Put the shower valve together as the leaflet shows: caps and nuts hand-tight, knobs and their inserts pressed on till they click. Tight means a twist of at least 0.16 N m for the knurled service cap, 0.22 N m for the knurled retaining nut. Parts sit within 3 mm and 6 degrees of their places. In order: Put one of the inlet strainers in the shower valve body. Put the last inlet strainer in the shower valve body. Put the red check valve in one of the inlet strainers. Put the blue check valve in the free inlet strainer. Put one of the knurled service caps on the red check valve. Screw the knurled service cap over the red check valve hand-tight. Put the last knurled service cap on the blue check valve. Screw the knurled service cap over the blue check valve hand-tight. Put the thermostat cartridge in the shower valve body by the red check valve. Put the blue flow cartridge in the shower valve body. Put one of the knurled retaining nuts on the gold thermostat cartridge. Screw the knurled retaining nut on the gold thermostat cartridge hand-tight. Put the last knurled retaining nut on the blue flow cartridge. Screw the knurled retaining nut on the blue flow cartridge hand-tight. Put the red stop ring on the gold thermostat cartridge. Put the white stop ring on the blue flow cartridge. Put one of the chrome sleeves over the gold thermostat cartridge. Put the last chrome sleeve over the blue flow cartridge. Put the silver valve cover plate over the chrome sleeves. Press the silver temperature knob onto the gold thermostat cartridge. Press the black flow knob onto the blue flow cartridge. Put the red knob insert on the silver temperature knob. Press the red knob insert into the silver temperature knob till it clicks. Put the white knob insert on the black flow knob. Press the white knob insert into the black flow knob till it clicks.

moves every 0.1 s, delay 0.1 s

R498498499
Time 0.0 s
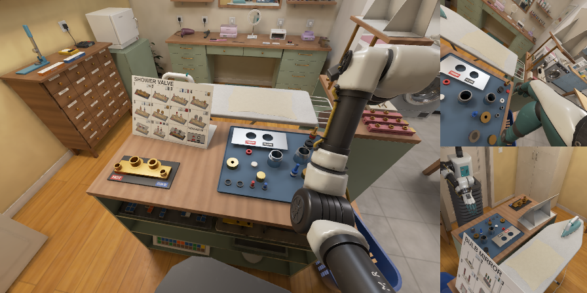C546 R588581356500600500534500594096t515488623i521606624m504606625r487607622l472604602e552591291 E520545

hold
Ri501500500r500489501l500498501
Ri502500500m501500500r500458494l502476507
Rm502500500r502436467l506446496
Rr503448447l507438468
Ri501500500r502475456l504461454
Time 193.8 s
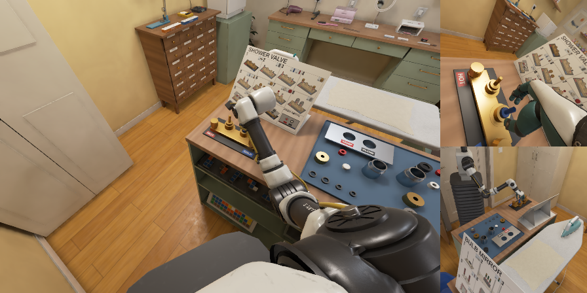C550 R529629394501600500492500600038t514520624i524574626m506573625r490540561l478540555e549617301 E475550

R500471499r500500502l501499504
R500484498500500500500r500500502l500500502
Rr500500502
Rr500500502l500500501
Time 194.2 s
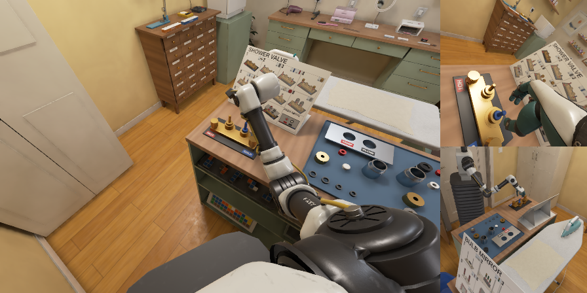C550 R529622394501600500492500600037t515521624i524573626m506573625r490540564l479539559e549615304 E475550

R499498499r500500502
hold
B500499496
B498497485
B496494470
B494491456
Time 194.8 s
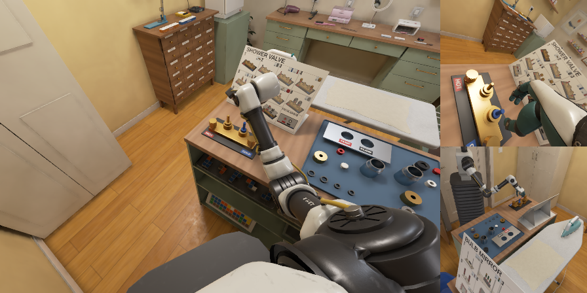C550 R529622394501600499492501600037t515521624i524573626m506573625r490540566l479539560e552615303 E475550

B492488443
B490486434
B490485429
B490485429
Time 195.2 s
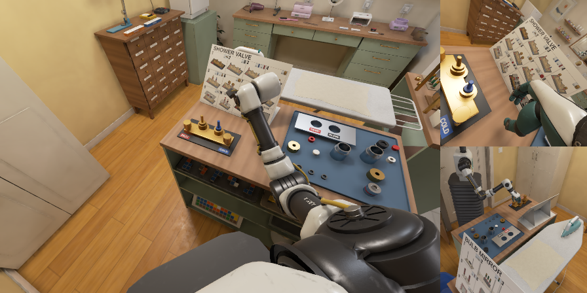C550 R529622394501600500492500600037t515521624i524573626m506573625r490540566l479539560e553615303 E475550

B490486433
B491488440
B493490450
B495492465
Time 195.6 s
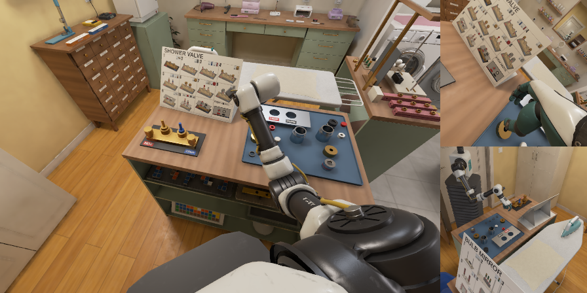C550 R528622394500600500492500600037t515521624i524573626m506573625r490540566l479539560e550615304 E475550

B498496481
hold
hold
hold
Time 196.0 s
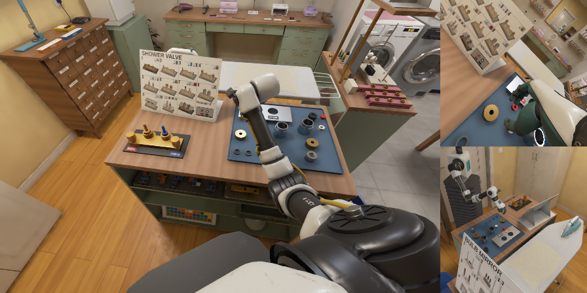C550 R528622394500600500492500600037t515521624i524573626m506573625r490540566l479539560e548615304 E475550

hold
hold
hold
hold
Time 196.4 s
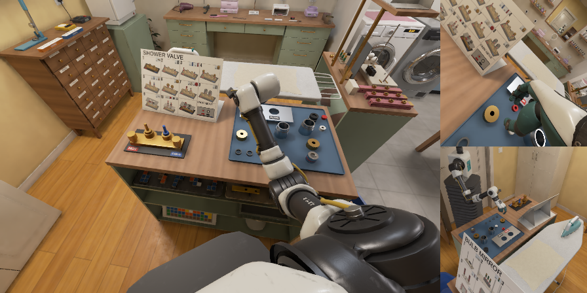C550 R529622394501600500492500600037t515521624i524573626m506573625r490540566l479539560e549615304 E475550

hold
R494502500500499500500t500494500i500506500m500506500
R490508501500498500500t500485500i500515500m500515500
R491520501
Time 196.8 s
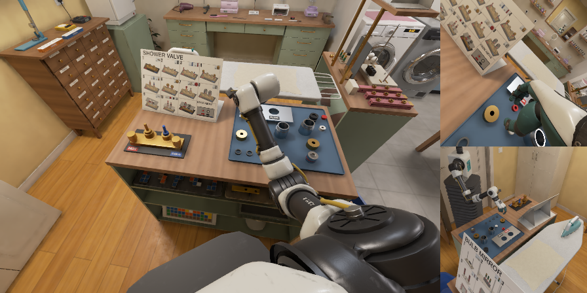C550 R528623395500600499491501600043t515518624i524576626m506576625r490540566l479539560e547615304 E475550

R496531500
R499538498
R500537498501500501500
R500529498
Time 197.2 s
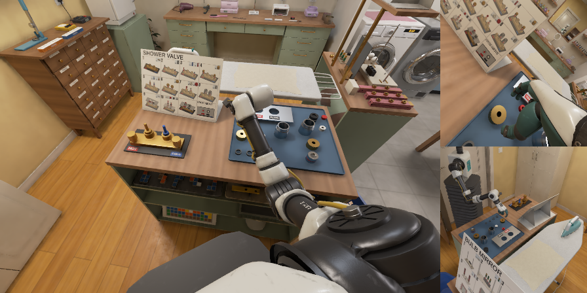C550 R526636395500600499490501599067t515506624i524588626m506587625r490540566l479539560e547619299 E475550

R500520499
R499511499
hold
hold
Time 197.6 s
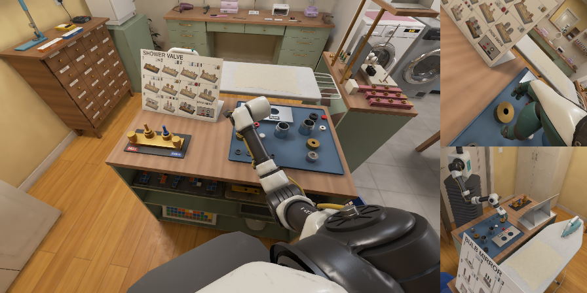C550 R526644395500600500490500599067t515506624i524588626m506588625r490540566l479539560e547620297 E475550

hold
R500509499
R500518499500500499500
R500522498
